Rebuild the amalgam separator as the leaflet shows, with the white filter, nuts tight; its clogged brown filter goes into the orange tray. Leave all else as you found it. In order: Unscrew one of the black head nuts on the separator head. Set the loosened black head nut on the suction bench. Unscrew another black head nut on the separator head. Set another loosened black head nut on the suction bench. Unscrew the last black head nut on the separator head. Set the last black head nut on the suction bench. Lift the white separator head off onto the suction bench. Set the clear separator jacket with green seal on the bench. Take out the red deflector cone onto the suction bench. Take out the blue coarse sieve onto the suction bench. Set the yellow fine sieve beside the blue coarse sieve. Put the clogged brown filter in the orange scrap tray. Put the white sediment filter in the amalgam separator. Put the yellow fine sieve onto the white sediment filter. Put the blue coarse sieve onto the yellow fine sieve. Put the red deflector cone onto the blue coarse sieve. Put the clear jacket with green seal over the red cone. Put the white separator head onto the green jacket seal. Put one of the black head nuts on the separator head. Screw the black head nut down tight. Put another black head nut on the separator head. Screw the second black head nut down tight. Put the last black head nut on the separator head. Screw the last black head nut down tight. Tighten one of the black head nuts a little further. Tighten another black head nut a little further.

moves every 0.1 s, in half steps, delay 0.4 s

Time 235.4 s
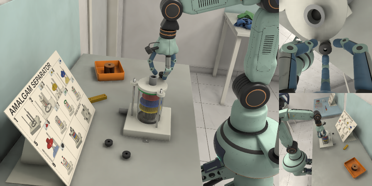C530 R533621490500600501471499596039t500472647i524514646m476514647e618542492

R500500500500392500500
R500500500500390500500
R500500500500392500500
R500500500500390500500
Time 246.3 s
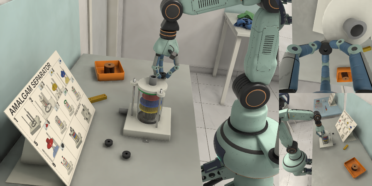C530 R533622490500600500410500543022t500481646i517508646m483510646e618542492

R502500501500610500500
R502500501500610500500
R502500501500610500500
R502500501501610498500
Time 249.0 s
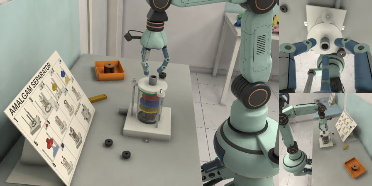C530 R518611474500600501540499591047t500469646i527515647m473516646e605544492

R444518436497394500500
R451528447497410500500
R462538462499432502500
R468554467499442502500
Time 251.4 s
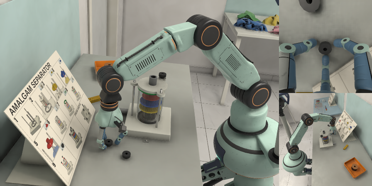C530 R485669441500600500400500492042t500470646i525514646m475515646e559572472

R500500500t500506500m504498500
Rt500506500i496497500m504497500
Rt500505500i496497500m504497500
Rt500506500i496497500m504497500
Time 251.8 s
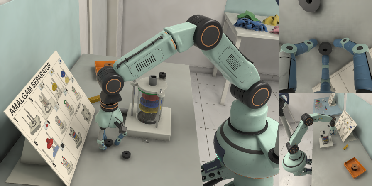C530 R485670441500600499400500492039t500473647i524514647m476514647e559572472

Rt500506500i495497500m504498500
Rt500503498i496498498m503498498
Rt500509495i488493494m511494494
Rt500514492i481489489m518489489
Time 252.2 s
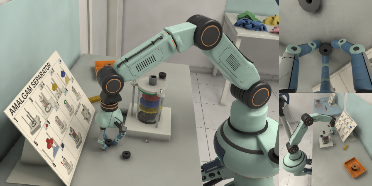C530 R485670441500600499400500492027t500479647i519511647m481511647e559572472

Rt500517492i480488488m520489489
Rt500513494i483490491m517490492
Rt500511495i487492493m513492493
hold
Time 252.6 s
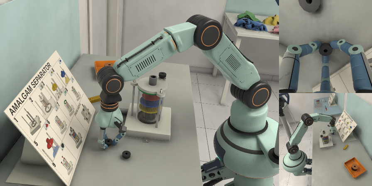C530 R485670441500600499400500492024t500481646i518510647m482510646e559572472

hold
R502462501501492498500m514492493
R503424505501484498500
R508404512500466500500
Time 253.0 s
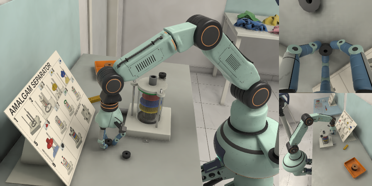C530 R485670441500600499400500492023t500481646i517510646m483510646e559572472

R510400519500450500500t500512495i485490492m516491492
R510400522500444500500i486491492m515491493
R510400522500442500500t500513494i484490491m516490491
R513396522501438498500t500515493i481489489m518489490
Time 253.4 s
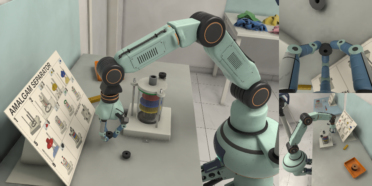C530 R486659441500600500402500482023t500481646i517510646m483510646e561570472

R513402525501434498500t500516492m519489489
R517416533501420498500
R522430542500404500500
R526446546500396500500
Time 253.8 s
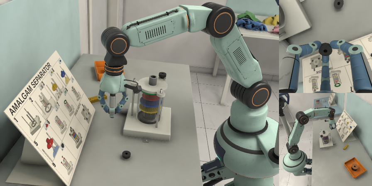C530 R488636446500600499418499442023t500481646i517510646m483510646e568562477

R526458546501396498500
R523468541501406498500
R518474537502416501500
R516484530502432501500
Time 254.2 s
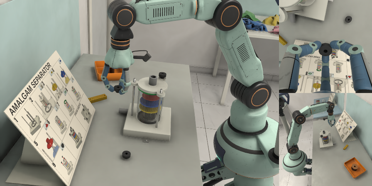C530 R492618454500600499470499405023t500481646i517510646m483510646e575557480

R515490526501444498500
R518494534501428498500
R522498542501410498500
R526498546500400500500
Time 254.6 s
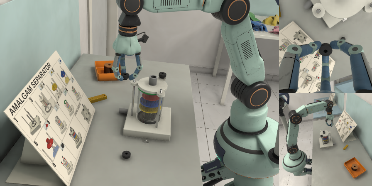C530 R497612463499600500537500407023t500481646i517510646m483510646e581553485

R525504545500402500500
R520522535500424500500
R513540522500450500500
R505530510502476501500
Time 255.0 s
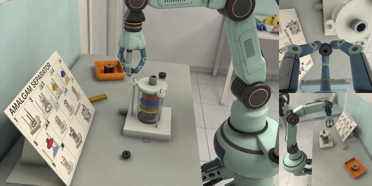C530 R502611471500600500583500444023t500481646i517510646m483510646e586550487

R500510503t500513494i484490491m516490491
Rt500511495i486491492m514491492
R500500500i487492493m513491493
hold
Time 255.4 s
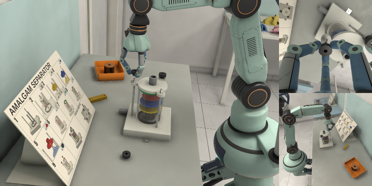C530 R505616478500600500600500491023t500481646i517510646m483510646e591548490

R500504503
R500510503
R499512502
R499510502
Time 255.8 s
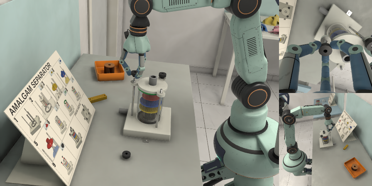C530 R505617478500600500600500492023t500481646i517510646m483510646e592548490

R500510500
R500512500
R500514500i487491493m514492493
R500512500
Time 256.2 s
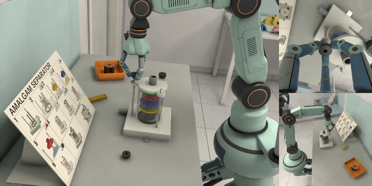C530 R505619478500600500600500492023t500481646i517510646m482510646e591548490

R500508500
Rm515491492
Rt500513494i485490492m517490491
Rt500515493i483489490m519489489
